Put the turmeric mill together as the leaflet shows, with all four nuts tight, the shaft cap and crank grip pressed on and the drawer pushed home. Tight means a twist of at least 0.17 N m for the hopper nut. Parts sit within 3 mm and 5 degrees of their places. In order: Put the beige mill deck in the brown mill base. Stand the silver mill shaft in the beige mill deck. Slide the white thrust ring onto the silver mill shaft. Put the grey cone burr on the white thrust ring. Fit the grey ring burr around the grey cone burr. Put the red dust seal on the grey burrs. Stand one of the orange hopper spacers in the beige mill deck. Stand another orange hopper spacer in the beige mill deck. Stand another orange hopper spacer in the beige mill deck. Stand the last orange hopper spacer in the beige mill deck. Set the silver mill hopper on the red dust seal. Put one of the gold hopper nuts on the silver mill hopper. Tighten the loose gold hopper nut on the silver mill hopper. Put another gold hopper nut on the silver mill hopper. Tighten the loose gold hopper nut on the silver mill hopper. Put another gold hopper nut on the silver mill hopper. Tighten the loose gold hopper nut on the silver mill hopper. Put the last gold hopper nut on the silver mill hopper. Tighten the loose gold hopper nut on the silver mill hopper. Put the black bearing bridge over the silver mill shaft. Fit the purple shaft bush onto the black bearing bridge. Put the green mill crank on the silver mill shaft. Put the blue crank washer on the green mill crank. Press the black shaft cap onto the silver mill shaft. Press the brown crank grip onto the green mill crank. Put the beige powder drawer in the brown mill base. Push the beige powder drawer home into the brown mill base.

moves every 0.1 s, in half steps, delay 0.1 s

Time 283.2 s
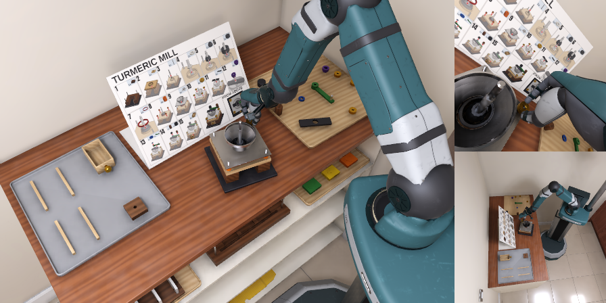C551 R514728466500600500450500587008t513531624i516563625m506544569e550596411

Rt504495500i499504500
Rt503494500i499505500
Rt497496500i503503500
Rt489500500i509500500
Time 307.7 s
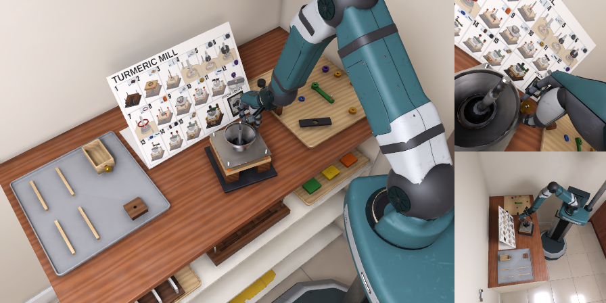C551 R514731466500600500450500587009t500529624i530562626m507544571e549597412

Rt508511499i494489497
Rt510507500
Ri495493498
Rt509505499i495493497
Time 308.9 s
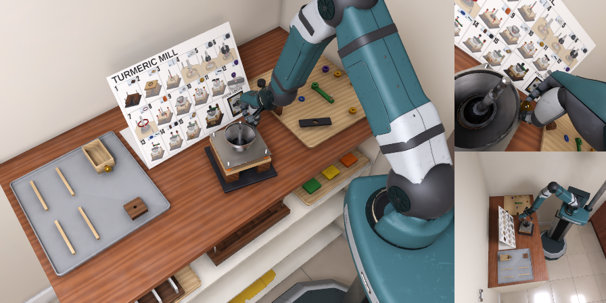C551 R514731466500600500450500587009t515529624i516563626m507544571e549597412

Rt502495500i499505500
Rt499496499i501503499
Rt492498500i507501500
Rt486503500i513497500
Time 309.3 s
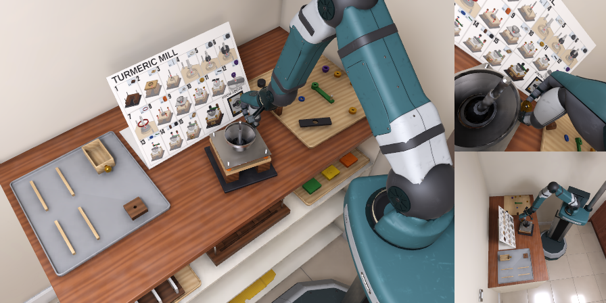C551 R514731466500600500450500587016t516525624i516567625m507544571e549597412

Rt484507500i515493500
Rt490509500i510492500
Rt498510500i501491499
Rt506511499i495489497
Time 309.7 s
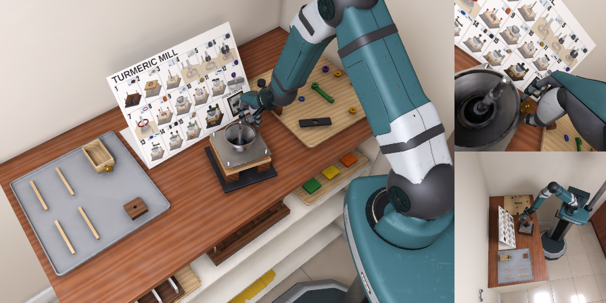C551 R514731466500600500450500587006t500531624i531560626m507544571e549597412

Rt509511499i493489497
Rt509505499i495492497
Rt509504499i494493497
Rt510504499
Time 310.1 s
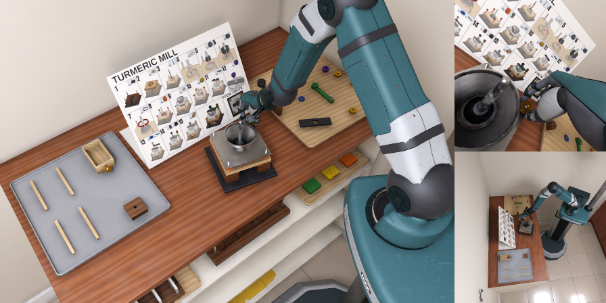C551 R514731466500600500450500587002t503535624i528558626m507544571e549597412

Rt511505499i494493497
Rt512506498i494493497
Rt512507498i493492497
Rt511508497i493491496
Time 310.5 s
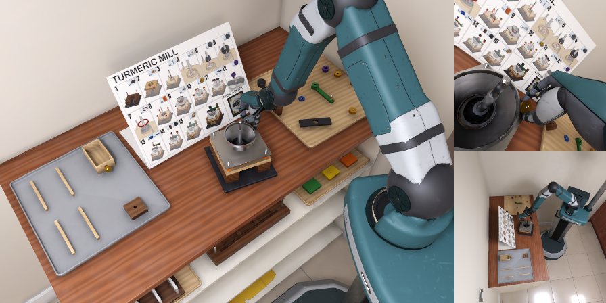C551 R514731466500600500450500587008t509531624i521562626m507544571e549597412

Rt509509497
Rt507510497i498489497
Rt503498500i499501500
Rt502495500i499504500
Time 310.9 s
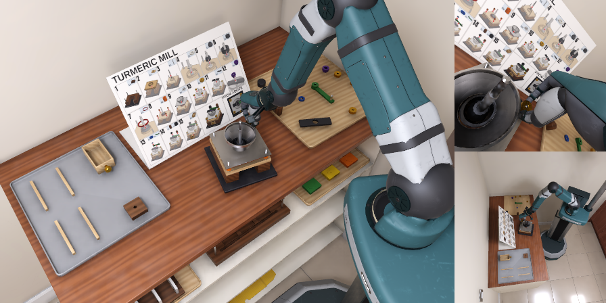C551 R514731466500600500450500587010t516529624i515564626m507544571e549597413

Rt500495500
Rt495497500i505502500
Rt488501500i511499500
Rt484506500i515495500
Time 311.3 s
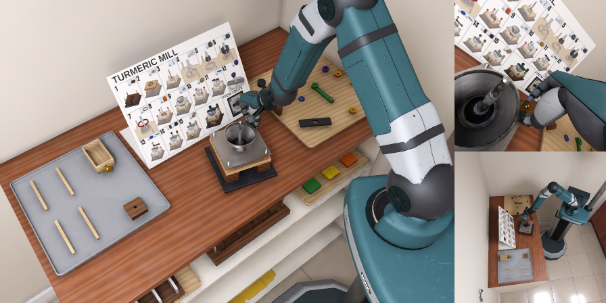C551 R514731466500600500450500587016t511525624i520567626m507544571e549597412

Rt487508500i512493500
Rt495509499i505492499
Rt504510499i498490498
Rt508511499i493489497
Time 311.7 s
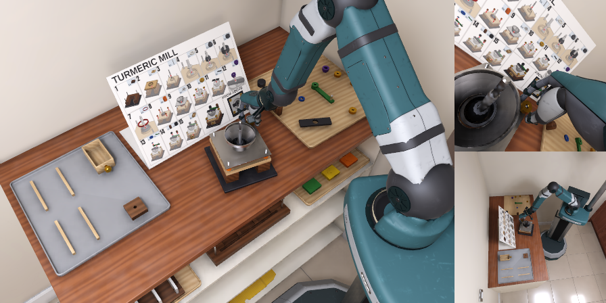C551 R514731466500600500450500587002t501534624i530558625m507544571e549597412

Rt509506500
Ri495493498
Rt509505499i495493497
Rt510505498i495493497
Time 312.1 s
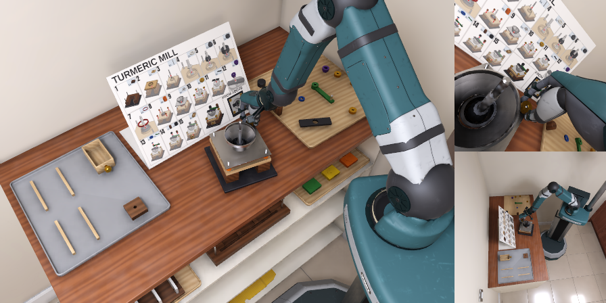C551 R514731466500600500450500587002t503534624i527559626m507544571e549597412

Rt511505498i494493497
Rt511506498i493492497
Rt511508498i493492497
Rt511509497
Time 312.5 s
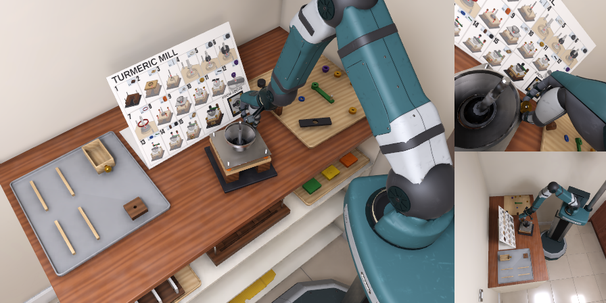C551 R514731466500600500450500587009t510530624i519562626m507544571e549597412

Ri497490497
Rt505499499i498500499
Rt503496500i498503500
Rt502495500i499504500
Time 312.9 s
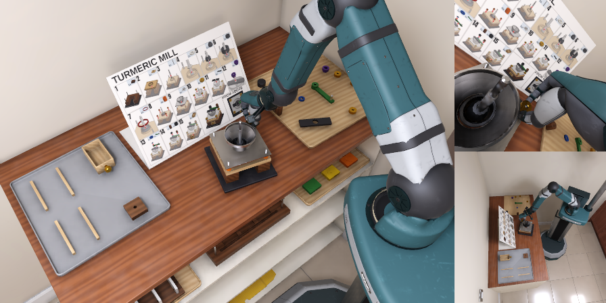C551 R514731466500600500450500587012t516527624i515565626m507544571e549597412

Rt497497500i502503500
Rt491500500i509500500
Rt485504500i514496500
Rt485507500i514493500
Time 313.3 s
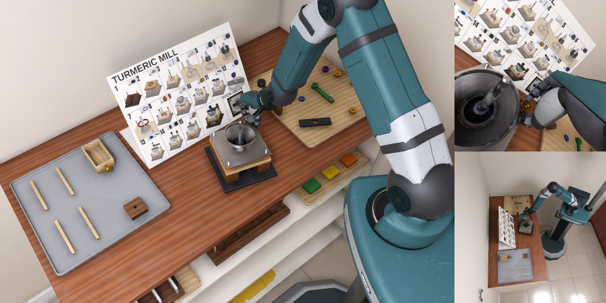C551 R514731466500600500450500587015t508525624i523566626m507544571e549597412

Rt492508500i508492499
Rt500510499i500491498
Rt507511499i494489497
Rt508511498i493490497
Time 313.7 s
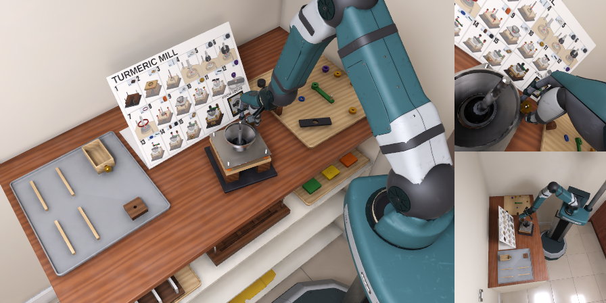C551 R514731466500600500450500587001t502535624i529557625m507544571e549597412

Rt508505500i495493498
Rt509505500
Rt510505499i495493497
Rt510505498i494493497
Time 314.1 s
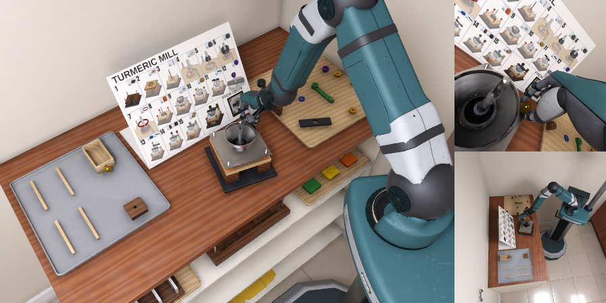C551 R514731466500600500450500587002t504534624i527559626m507544571e549597412

Rt511506498i493493497
Rt511507497i493492496
Rt511508497i494491497
Rt509509497
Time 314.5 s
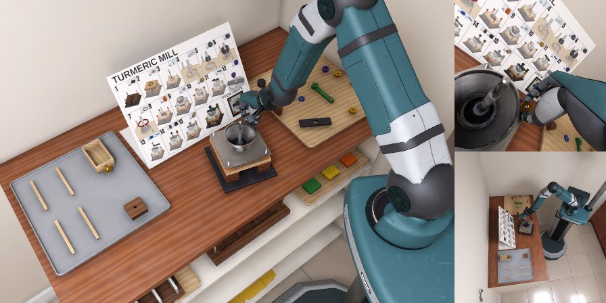C551 R514731466500600500450500587009t512530624i518563626m507544571e549597412

Rt507510497i499490497
Rt503497500i499502500
Rt502495500i499505500
Rt499495500i500504500
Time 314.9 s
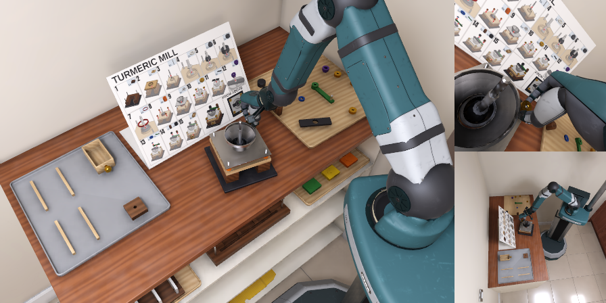C551 R514731466500600500450500587012t517527624i515565626m507544571e549597412

Rt493497500i506502500
Rt486502500i512498500
Rt484506500i515494500
Rt489508500i511492500
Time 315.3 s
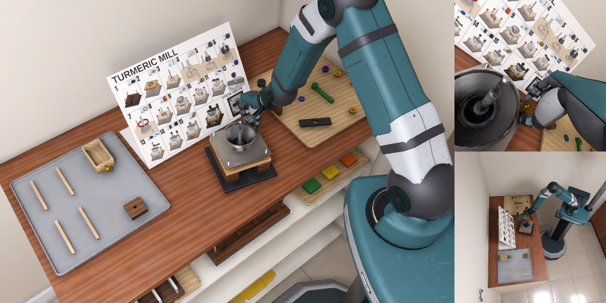C551 R514731466500600500450500587013t504526624i526565626m507544571e549597412

Rt497509500i503491499
Rt505511499i496489497
Rt508511499i493489497
Rt509506499i494492497
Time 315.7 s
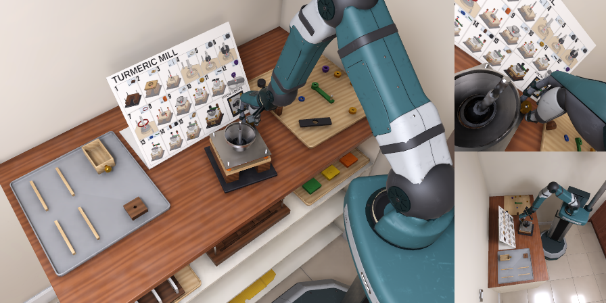C551 R514731466500600500450500587000t502535624i529557625m507544571e549597412

hold
Rt510505499i495493497
Rt510506499i494493497
Rt511506498i493493497
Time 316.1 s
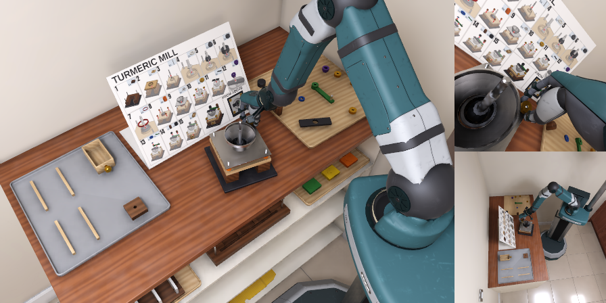C551 R514731466500600500450500587004t505533624i526560626m507544571e549597412

Rt511507497i493492496
Rt511508497i494491497
Rt509509497i495490497
Rt508510497i497490497
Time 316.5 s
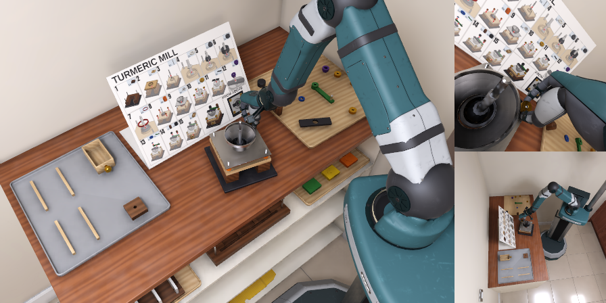C551 R514731466500600500450500587009t513530624i518563626m507544571e549597413

Rt503498500i497501500
Rt502495500i499504500
Rt500495500i499504500
Rt496496499i504503499
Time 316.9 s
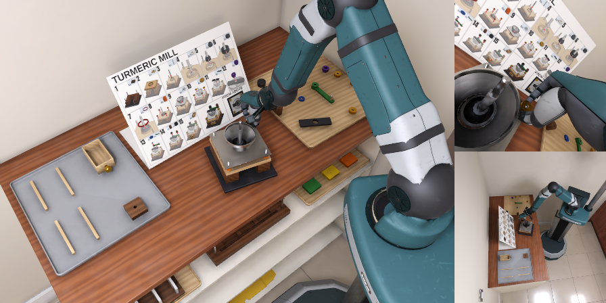C551 R514731466500600500450500587014t517526624i515566626m507544571e549597412

Rt489500500i510500500
Rt484505500i514495500
Rt485508500i513493500
Rt493509500i506492499
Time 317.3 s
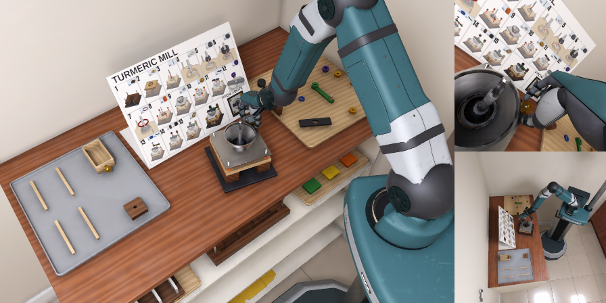C551 R514731466500600500450500587011t502528624i529563626m507544571e549597412

Rt503510499i499491498
Rt508511499i494489497
Rt510507500
hold
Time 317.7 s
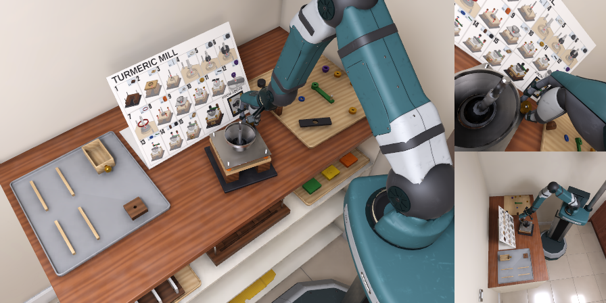C551 R514731466500600500450500587001t502535624i528558625m507544571e549597412

Rt509505499i495493498
Rt509505498i494493497
Rt510505498i493493497
Rt511506498i493493497
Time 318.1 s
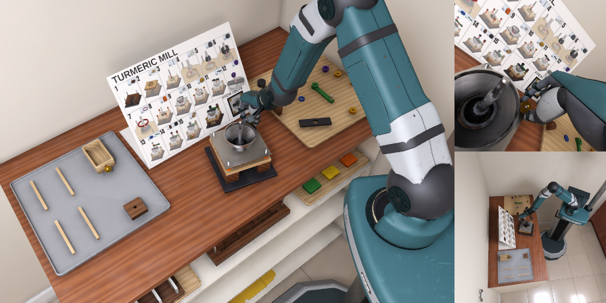C551 R514731466500600500450500587005t505532624i525560626m507544571e549597412

Rt512507498i494492497
Rt511509497i494491497
Rt510510497
Rt506499500i497500500
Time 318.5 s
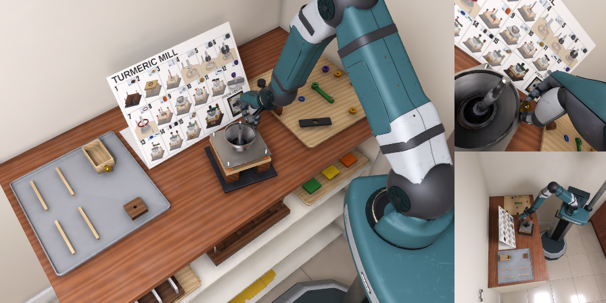C551 R514731466500600500450500587010t513529624i516563626m507544571e549597412

Rt504497500i499503500
Rt502495500i499504500
Rt498496499i501503499
Rt491499499i507501499
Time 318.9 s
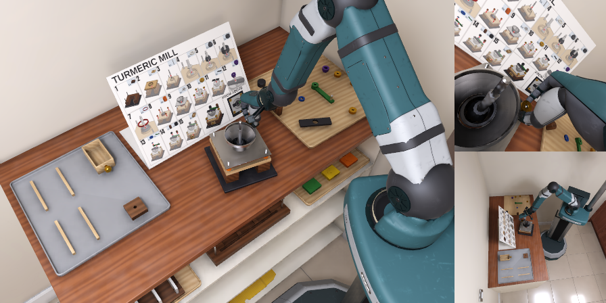C551 R514731466500600500450500587016t516525624i515567626m507544571e549597412

Rt485503500i513497500
Rt485507500i515493500
Rt491508500i510492500
Rt499510500i502491499
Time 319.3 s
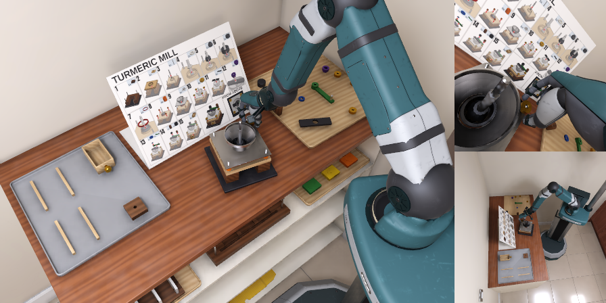C551 R514731466500600500450500587008t500530624i531562626m507544571e549597412

Rt506511500i495489498
Rt508511499i493489497
Rt509505500i495493498
Rt509505499i495493497
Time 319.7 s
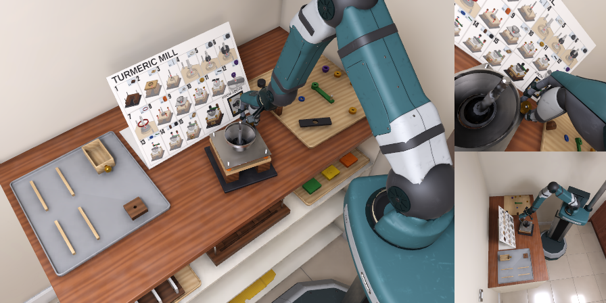C551 R514731466500600500450500587000t502536624i528557626m507544571e549597412

Ri495494497
Rt510505498i494493497
Rt510506498i493493497
Rt511507497i493492496
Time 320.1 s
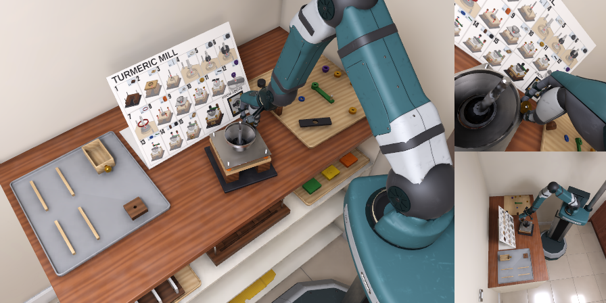C551 R514731466500600500450500587006t506532624i524561626m507544571e549597412

Rt511508497i494492496
Rt510509497i496491497
Rt508510497
Rt504498500i498501500
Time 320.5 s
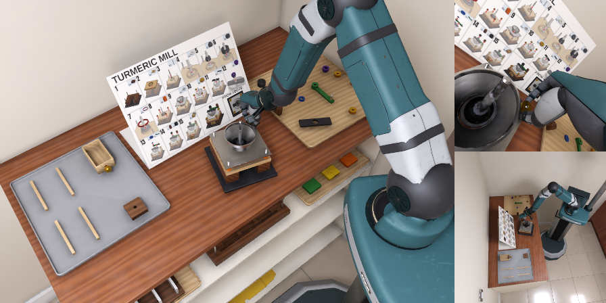C551 R514731466500600500450500587009t515529624i516563626m507544571e549597413

Rt502495500i498504500
Rt500495500i499504500
Rt494497500i504502500
Rt488501500i511499500
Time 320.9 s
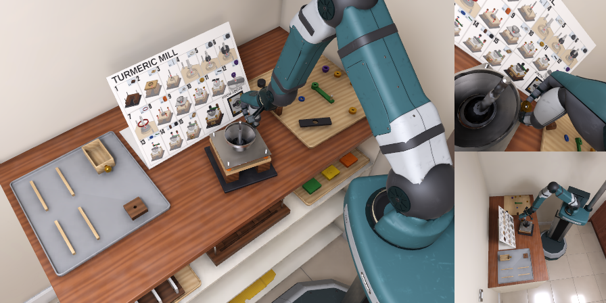C551 R514731466500600500450500587016t515525624i516567626m507544571e549597412

Rt484506500i515494500
Rt487508500i512493500
Rt495509500i505492499
Rt504510499i498490498
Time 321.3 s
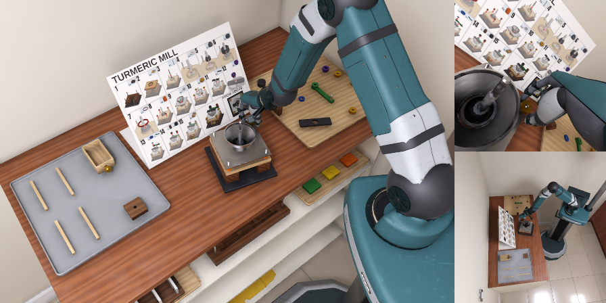C551 R514731466500600500450500587006t499531624i531560626m507544571e549597412

Rt509511499i494489497
Rt509506500
Rt509505499i495493497
Rt509505499i494493497
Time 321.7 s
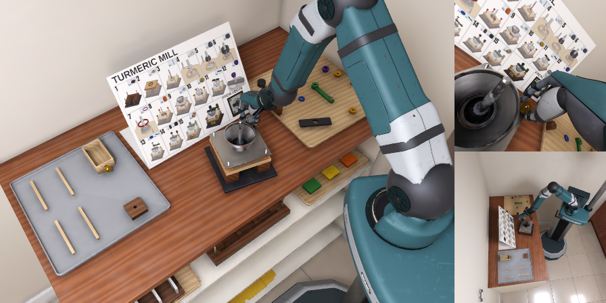C551 R514731466500600500450500587002t503534624i528558625m507544571e549597412

Rt510505498i494493497
Rt510506498i493493497
Rt511507498i494492497
Rt511508497i494492496
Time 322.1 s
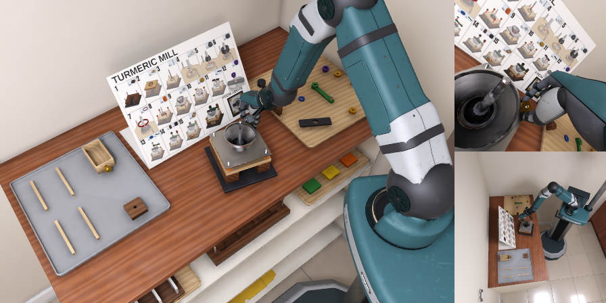C551 R514731466500600500450500587007t508531624i522562626m507544571e549597412

Rt510509497i495491497
Rt509510497
Rt504499500i497500500
Rt502496500i498503500
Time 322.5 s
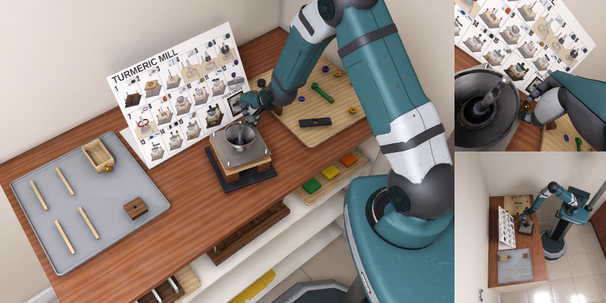C551 R514731466500600500450500587009t516529624i516564626m507544571e549597413

Rt501494500i499504500
Rt497496500i502503500
Rt491499500i509500500
Rt485504500i514496500
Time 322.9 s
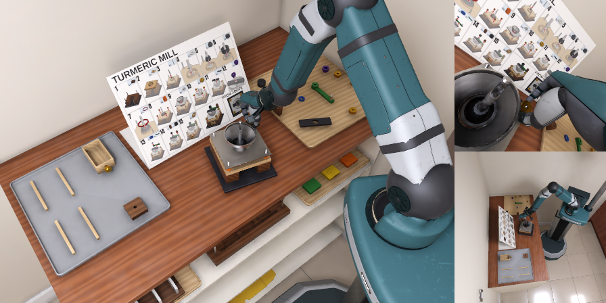C551 R514731466500600500450500587016t513524624i518567626m507544571e549597412

Rt485508499i514493499
Rt492509499i508492499
Rt501510499i500491498
Rt507511500i494489498
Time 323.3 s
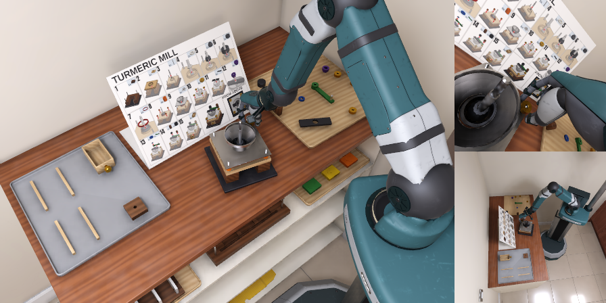C551 R514731466500600500450500587003t500533623i531559625m507544571e549597412

Rt508510499i493490497
Rt508505500i494492498
Rt509505499i495493497
Rt510505499i495493497
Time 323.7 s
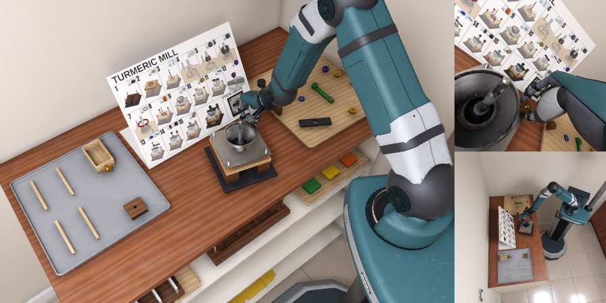C551 R514731466500600500450500587002t503534624i527558626m507544571e549597412

Rt510505498i494493497
Rt511506498i493493497
Rt511507497i493492496
Rt511509497i494491496
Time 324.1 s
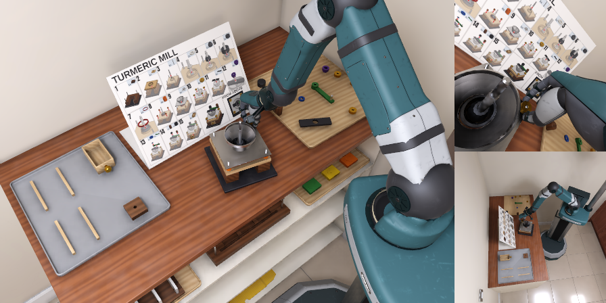C551 R514731466500600500450500587008t509530624i520562626m507544571e549597412

Rt510510497i497490497
hold
Rt504497500i499502500
Rt502495500i499504500
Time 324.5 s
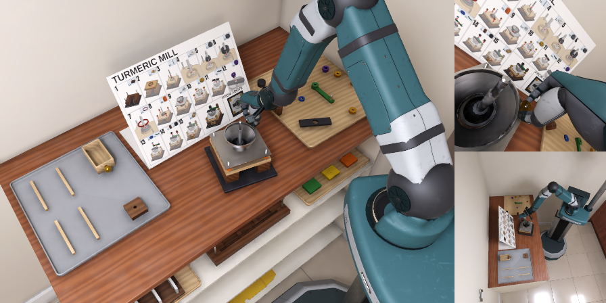C551 R514731466500600500450500587010t515529624i516564626m507544571e549597412

Rt500495500i500504500
Rt493498500i506502500
Rt487502500i512497500
Rt484506500i515493500
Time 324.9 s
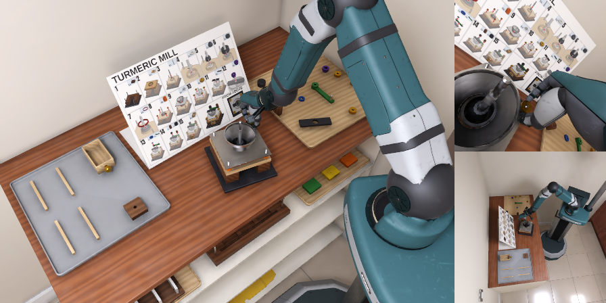C551 R514731466500600500450500587016t510525624i521567626m507544571e549597412

Rt489508500i511492500
Rt497509500i503492499
Rt505511499i496490497
Rt508511499i493489497
